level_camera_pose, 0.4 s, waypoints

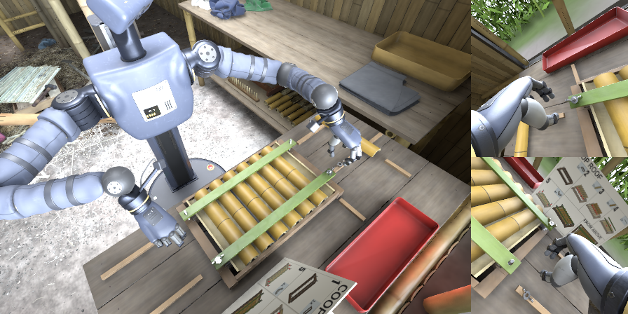R -223 671 260, 0 100 0, 77 0 -64, 32, tips 14 23 124, 24 70 126, 6 71 126, -10 40 66, -21 39 60. L 300 661 499, 0 100 0, -80 0 60, 33, tips 15 -23 124, 24 -71 126, 6 -71 125, -10 -40 66, -22 -40 59. Base. Camera 1552, -5 79 62, 100 7 0
R444668315500600500577500436032t500500500i500500500m500500500r500500500l500500500 L575665375500600500420500560033t500500500i500500500m500500500r500500500l500500500 B500500500

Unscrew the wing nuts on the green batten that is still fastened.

R467663303500600500582500443032m500501500 L567663366500600500416500554033
